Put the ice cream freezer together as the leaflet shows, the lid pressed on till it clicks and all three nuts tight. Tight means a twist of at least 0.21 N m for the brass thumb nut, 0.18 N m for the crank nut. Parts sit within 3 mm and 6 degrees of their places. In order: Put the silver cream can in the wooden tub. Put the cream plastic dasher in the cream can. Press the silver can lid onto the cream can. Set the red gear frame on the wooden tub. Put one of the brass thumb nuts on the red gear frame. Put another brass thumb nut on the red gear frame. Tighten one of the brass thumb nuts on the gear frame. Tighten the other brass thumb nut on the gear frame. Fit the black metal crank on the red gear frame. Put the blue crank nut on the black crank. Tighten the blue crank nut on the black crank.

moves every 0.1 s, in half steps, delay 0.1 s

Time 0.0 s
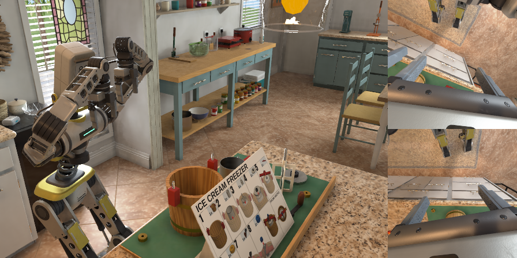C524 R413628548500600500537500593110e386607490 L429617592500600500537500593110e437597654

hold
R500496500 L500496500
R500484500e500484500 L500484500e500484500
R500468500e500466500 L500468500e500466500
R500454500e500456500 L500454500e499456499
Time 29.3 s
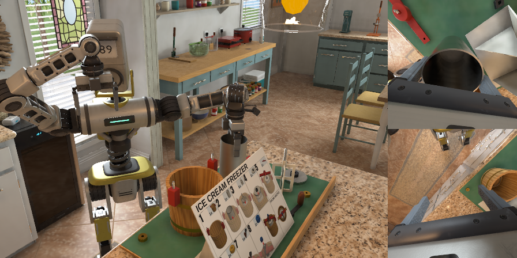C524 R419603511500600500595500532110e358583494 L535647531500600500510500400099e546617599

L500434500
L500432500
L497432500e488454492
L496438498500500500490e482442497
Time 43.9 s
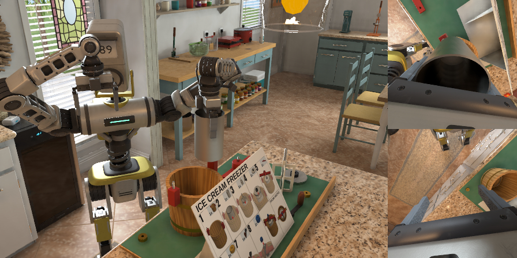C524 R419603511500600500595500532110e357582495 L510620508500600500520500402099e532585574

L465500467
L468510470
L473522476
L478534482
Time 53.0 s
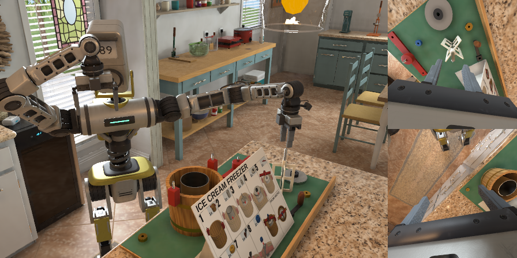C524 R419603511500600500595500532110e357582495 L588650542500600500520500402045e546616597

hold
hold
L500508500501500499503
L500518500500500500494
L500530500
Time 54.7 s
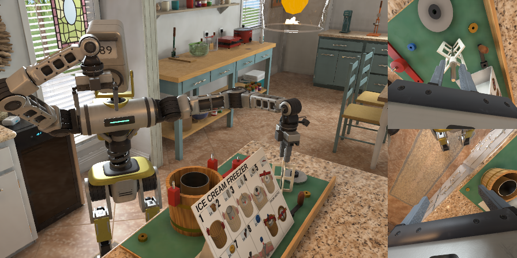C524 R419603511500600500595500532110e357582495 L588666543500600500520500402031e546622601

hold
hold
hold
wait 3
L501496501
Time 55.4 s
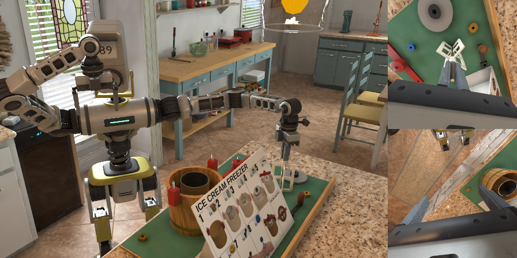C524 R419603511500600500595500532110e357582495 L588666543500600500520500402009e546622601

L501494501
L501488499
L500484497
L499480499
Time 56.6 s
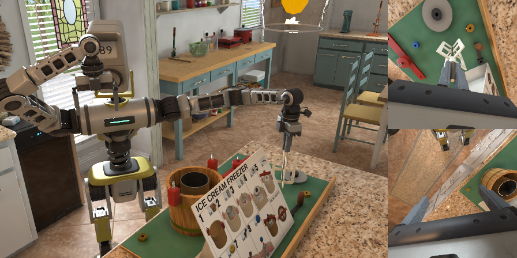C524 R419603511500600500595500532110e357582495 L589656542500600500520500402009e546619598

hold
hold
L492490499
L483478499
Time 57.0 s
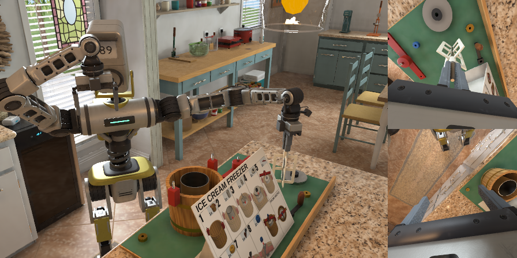C524 R419603511500600500595500532110e357582495 L588656542500600500520500402009e546619598

L476466497
L469458495
L466454495
L466456495500498500500
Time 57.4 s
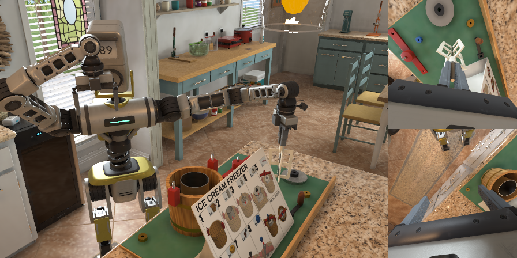C524 R419603511500600500595500532110e357582495 L583648542500600500520500402009e546618599

L464460492500494500500
L461462489500492500500
L460462488500492500500e497476497
L458462486500490500500
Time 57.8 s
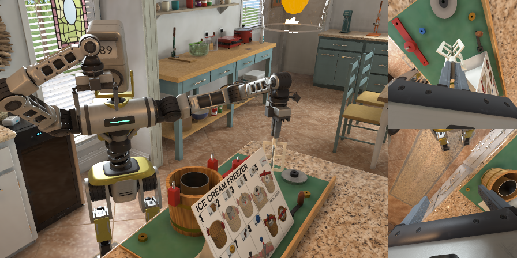C524 R419603511500600500595500532110e357582495 L575639540501600500525500403009e546616598

L460462488500490500500e492464499
L460462488500490500500
L460460488500490500500e489462496
L460462488501490501500
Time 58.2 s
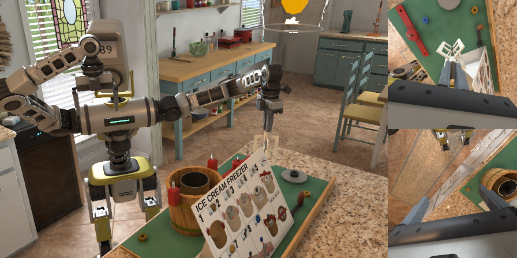C524 R419603511500600500595500532110e357582495 L566631537501600500532500405009e544609598

L460462488499490501500e488464495
L458464486499490501500
L458462486500490500500e486464493
L458464486500492500500
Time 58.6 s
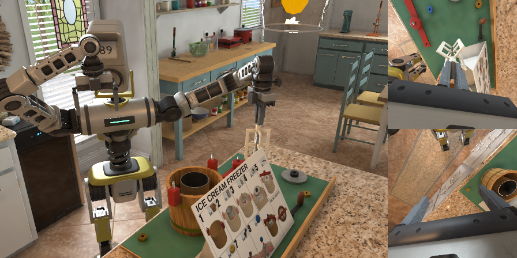C524 R419603511500600500595500532110e357582495 L557623534500600500539500408009e542602597

L460468485500492500500
L462472481500492500500
L464478471500492500500
L463484464500494500500
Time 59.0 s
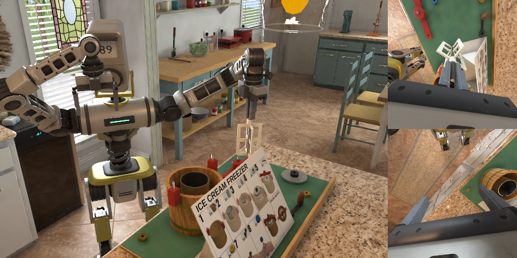C524 R419603511500600500595500532110e357582495 L549617531500600500544500410009e539595594

L463488461500494500500e494486466
L463490458
L464494460500496500500
L463492458
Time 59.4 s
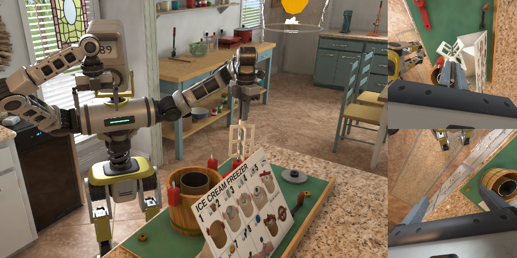C524 R419603511500600500595500532110e357582495 L540614521500600500548500412009e537591587

L464494457500498500500
L467498454
L467500454
L466500455
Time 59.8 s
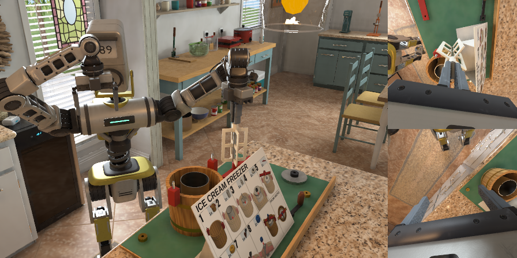C524 R419603511500600500595500532110e357582495 L533614512500600501550500413009e533586579

L466500458
L464500460
L463500464499502501500
L459502472500506500500
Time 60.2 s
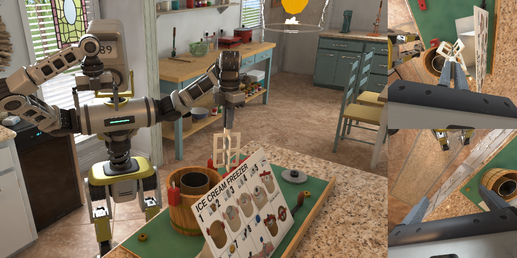C524 R419603511500600500595500532110e357582495 L525614502500600500549500413009e529583571

L452504481500512500500
L447504488499516499500
L445502492500518500500
L445504495500518500500
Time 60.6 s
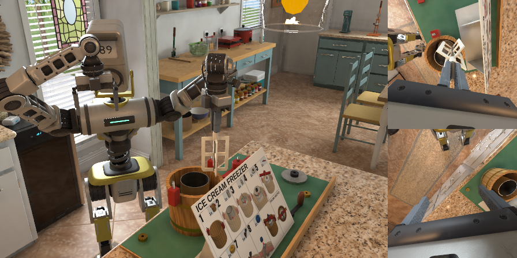C524 R419603511500600500595500532110e357582495 L514615498501600500541500409009e527582567

L446508497500518500500
L451512498500518500500
L457514500499518501500
L466516501500516500500
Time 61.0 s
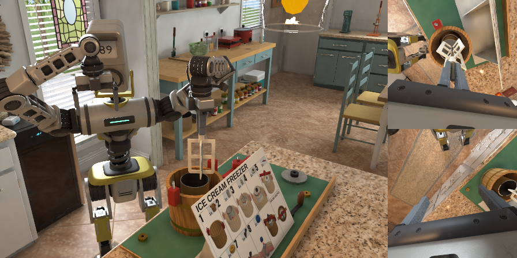C524 R419603511500600500595500532110e357582495 L503617498501600500528500404009e525581564

L479514500501512501500
L487512501
L494506500500502500500
L499502501500502500500
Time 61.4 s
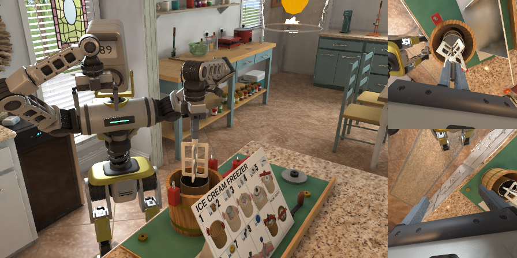C524 R419603511500600500595500532110e357582495 L499620498500600500521500402009e525581563

hold
hold
L500506500
L500512500
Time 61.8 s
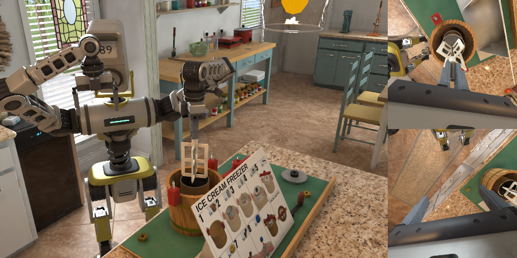C524 R419603511500600500595500532110e357582495 L498620498500600500520500402009e525581563

L500514500
L500514500
L500516500
L500518500
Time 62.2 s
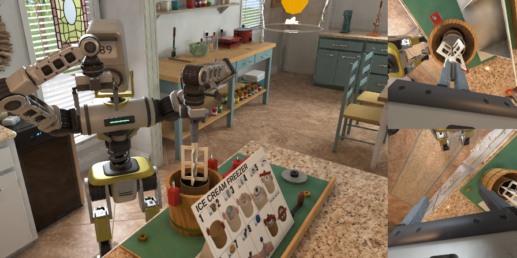C524 R419603511500600500595500532110e357582495 L498624498500600500520500402009e526582563

L501526499
L501538499
L499542499
L499542499
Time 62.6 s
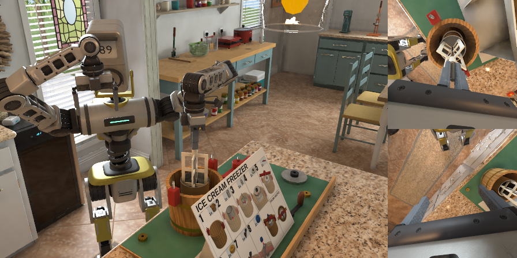C524 R419603511500600500595500532110e357582495 L499631498500600500520500402009e527584563

L500542500e506506500
L499542501
L499540501
L499542501
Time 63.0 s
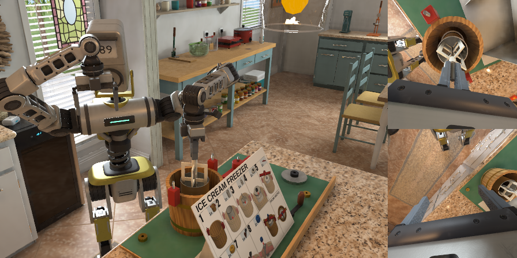C524 R419603511500600500595500532110e357582495 L498640498500600500520500402009e529586563

L500540500
L500540500
L500542500
L500542500
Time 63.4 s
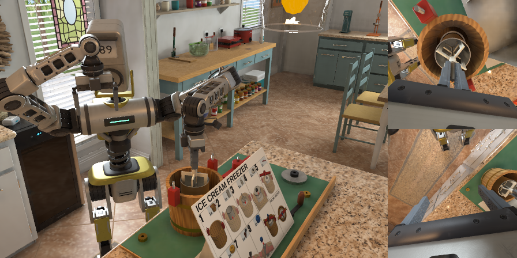C524 R419603511500600500595500532110e357582495 L498648498500600500520500402009e531590562

L500540500
L500538500
L500530500
L500520500
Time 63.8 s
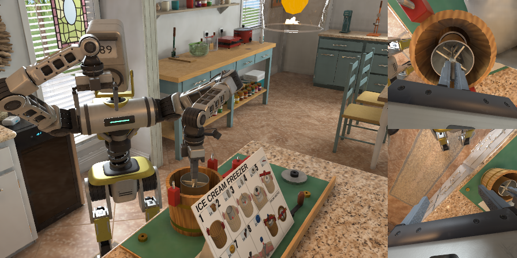C524 R419603511500600500595500532110e357582495 L498659497500600500520500402009e532593560

L500512500
L501508501
L501504501
L500502500
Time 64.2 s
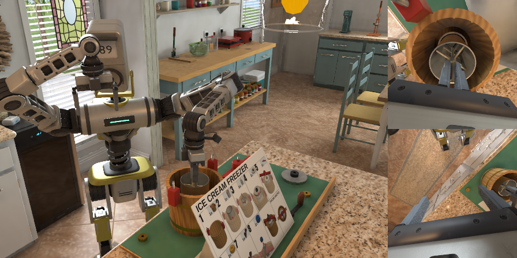C524 R419603511500600500595500532110e357582495 L499661498500600500520500402009e533594560

hold
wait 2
L501500499500500500525
hold
hold
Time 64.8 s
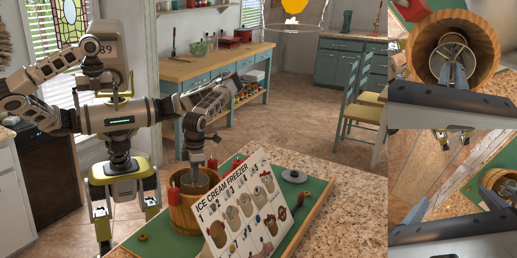C524 R419603511500600500595500532110e357582495 L499661497500600500520500402026e533594560

hold
L500498500500500500503
L499488499
L499474499500500500506
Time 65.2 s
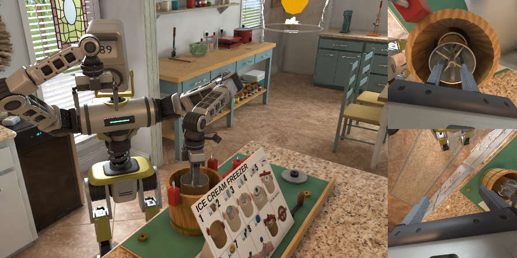C524 R419603511500600500595500532110e357582495 L499661497500600500520500402037e533594560

L500458500
L500448500500500500505
L500450500
L500458500
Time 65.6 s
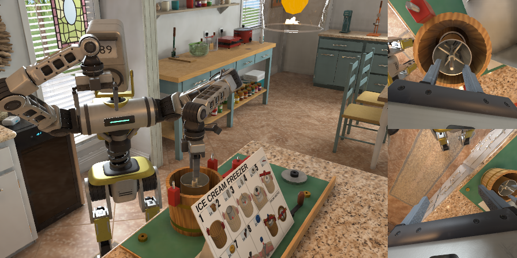C524 R419603511500600500595500532110e357582495 L499651497500600500520500402048e532592561

L500470500e491484505
L500480500
L500490500
L500496500500500500504
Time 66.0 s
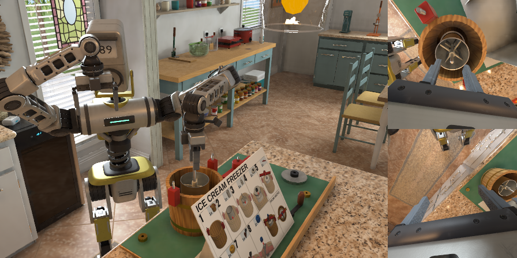C524 R419603511500600500595500532110e357582495 L499646497500600500520500402048e530589562

hold
L500500500500500500497
hold
hold
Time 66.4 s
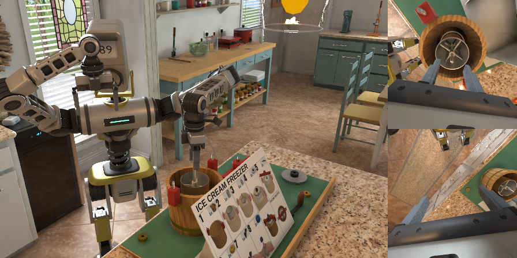C524 R419603511500600500595500532110e357582495 L499645497500600500520500402051e530588562

hold
L515500511
L530500524500500500503
L546498540
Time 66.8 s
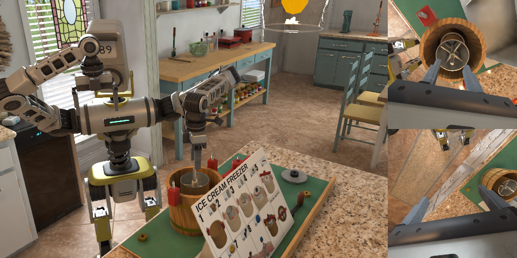C524 R419603511500600500595500532110e357582495 L501645499500600500520500402050e531589563

L555496550
L565496555
L567496555500500500505
L566496554
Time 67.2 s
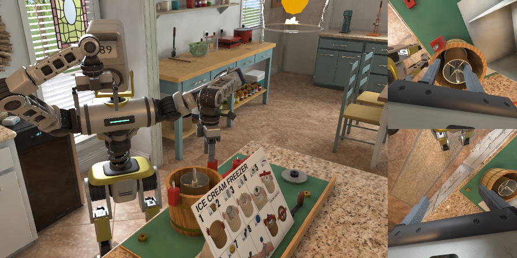C524 R419603511500600500595500532110e357582495 L513645510500600500520500402057e538594575

L565496552
L565496552
L559498549
L538500531e511534525
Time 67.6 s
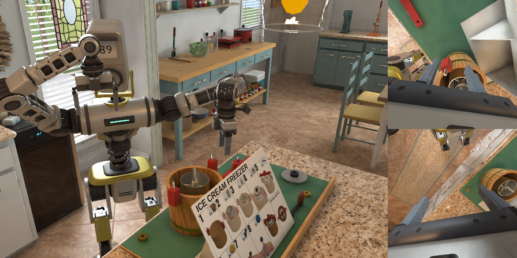C524 R419603511500600500595500532110e357582495 L526644520499600499520500402057e543603589

L514500509501500499505e507526502
Le505520490
L499500499501500499497e505520490
Le506518492
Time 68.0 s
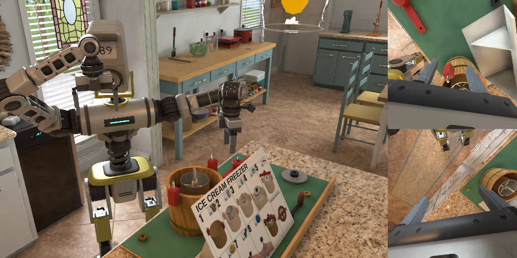C524 R419603511500600500595500532110e357583495 L530644524500600500520500402062e545610591

Le506518492
L512502511500500500507
L538506531
L558510545
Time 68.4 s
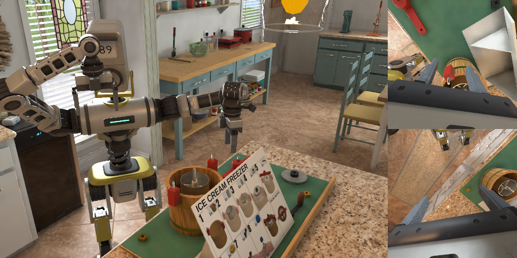C524 R419603511500600500595500532110e357582495 L532644525500600500520500402059e546614591

L565516549
L565520549
L568520549
L558516542
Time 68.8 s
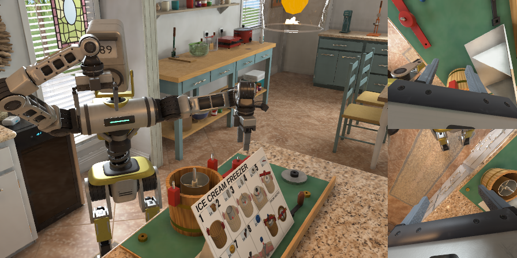C524 R419603511500600500595500532110e357582495 L547648536500600500520500402059e546622601

L535510525
L518506511
L511504506
L511504506
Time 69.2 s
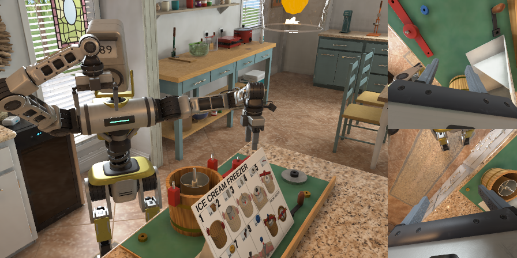C524 R419603511500600500595500532110e357582495 L554650541500600500520500402059e545626606

L514504507
L512506505
L512506505
L511504506
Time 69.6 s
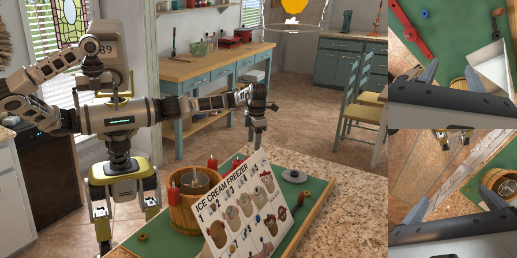C524 R419603511500600500595500532110e357582495 L557651543500600500520500402059e545627607

L509504508
L511504509
L514502509
L527508519
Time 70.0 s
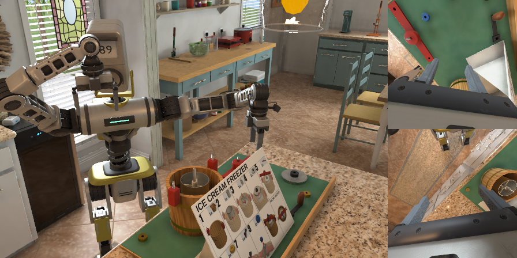C524 R419603511500600500595500532110e357582495 L559652544500600500520500402059e545628608

Re500502500 L549522528e493504522
L565532534
L578542537
L583542539
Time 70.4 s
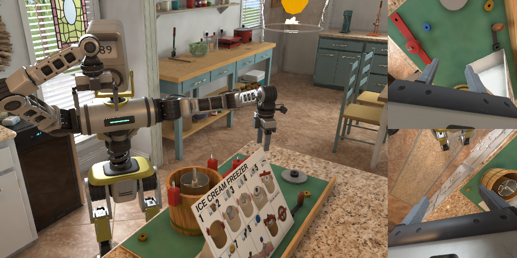C524 R419603511500600500595500532110e357582495 L567655549500600500520500402059e544629611

L576536534
L570536531
L569538530
L572536530
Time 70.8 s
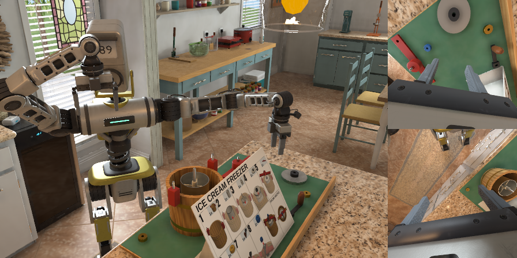C524 R419603511500600500595500532110e357582495 L585665557500600500520500402059e543629613

L572534530
L568540528
L561546526
L548550521
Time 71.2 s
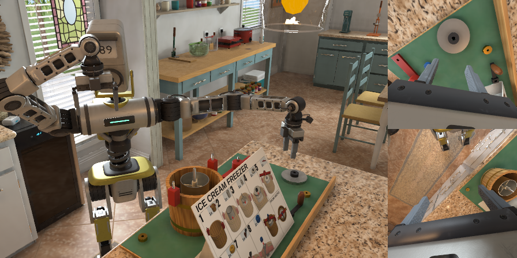C524 R419603511500600500595500532110e357582495 L599672563500600500520500402059e544629609

L537550515
L526542509
L517532504
L508520501
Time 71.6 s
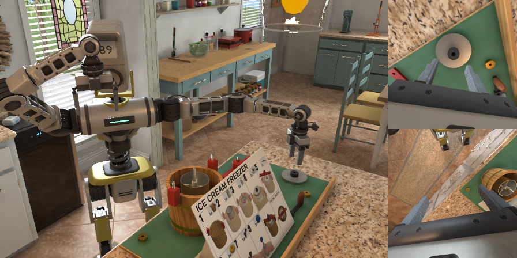C524 R419603511500600500595500532110e357582495 L608683567500600500520500402059e546629604

L503508500
hold
hold
L500506500
L500514500500500500503
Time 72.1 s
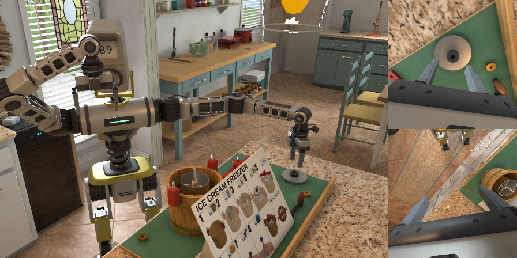C524 R419603511500600500595500532110e357582495 L608685567500600500520500402059e546630604

L499524499
L500530497500500500494
L500534497
L499534499500500500497
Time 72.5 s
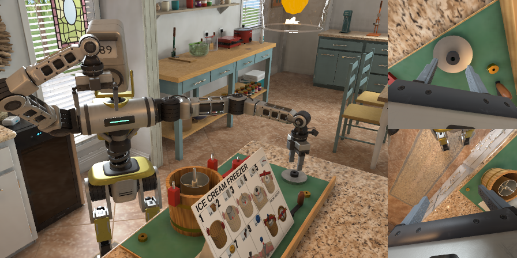C524 R419603511500600500595500532110e357582495 L608689567500600500520500402057e546630603

L499532499
L499530499
L499528499
L500524500
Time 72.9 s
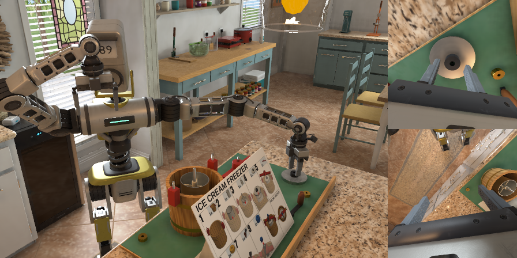C524 R419603511500600500595500532110e357582495 L608696567500600500520500402054e546631602

L500516500
L501510501499500499503
L500506500
L500502500500500500495
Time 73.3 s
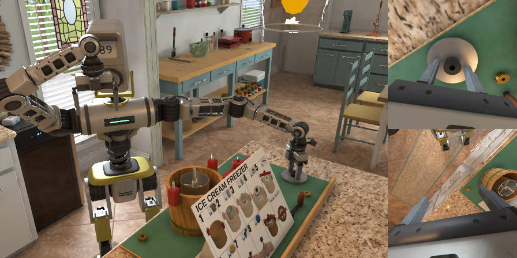C524 R419603511500600500595500532110e357582495 L608700566500600500520500402056e546632602

hold
L501502499500500500460
L501502499500500500460
L500502500500500500490
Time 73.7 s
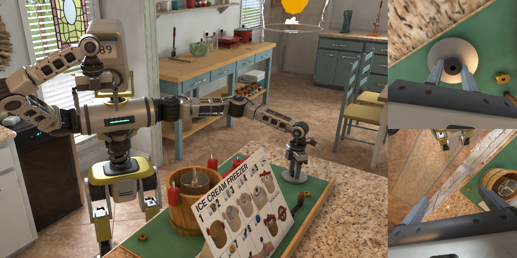C524 R419603511500600500595500532110e357582495 L608700567500600500520500402038e546632602

L500502500500500500490
L500502500500500500490
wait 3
L500500500
L500496500
L500492500
L500486500
L500482500
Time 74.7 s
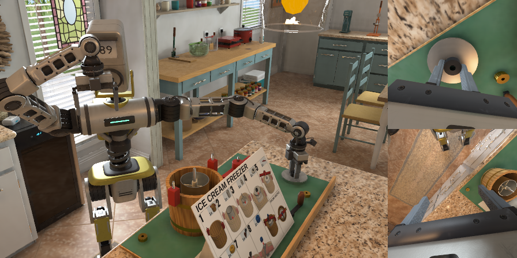C524 R419603511500600500595500532110e357582495 L608700566500600500520500402035e546632602

L501478501
L501476499
L501474499
L501478499
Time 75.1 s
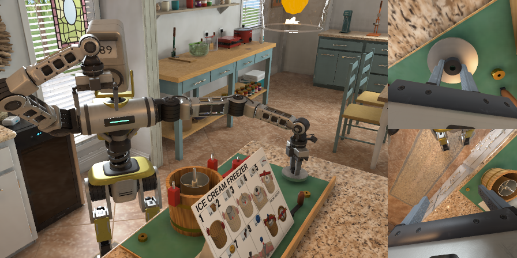C524 R419603511500600500595500532110e357582495 L608695567500600500520500402035e546631603

L500482500
L499486501
L499488501
hold
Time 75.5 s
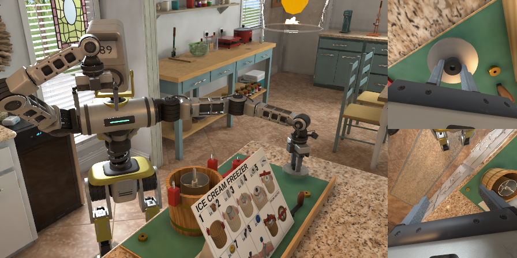C524 R419603511500600500595500532110e357582495 L608691566500600500520500402035e546631603

hold
hold
L493488498
L483476496
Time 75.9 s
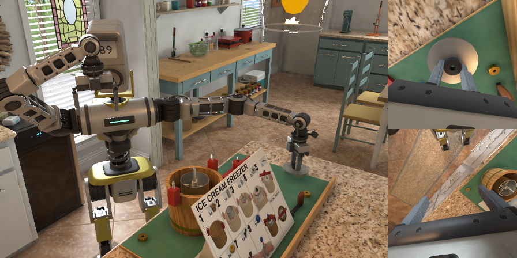C524 R419603511500600500595500532110e357582495 L608691567500600500520500402035e546630603

L475462493
L468452488
L465450488
L465450485
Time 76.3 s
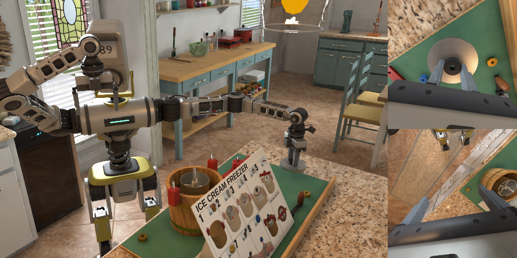C524 R419603511500600500595500532110e357582495 L603683565501600500520500402035e545629608

L464454484
L461456483
L456458483
L452462481
